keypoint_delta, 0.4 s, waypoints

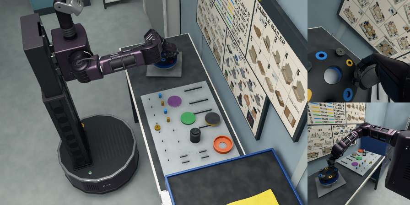R -4 1461 1487, 0 100 1, 98 0 20, 18, tips 13 24 104, 20 54 105, 5 54 105, -8 33 50, -18 33 45. Base. Camera 1577, -5 78 62, 100 7 0

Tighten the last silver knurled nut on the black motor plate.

R501500499516499517484499483t502516495i498492497m500494498r500501498l500501498
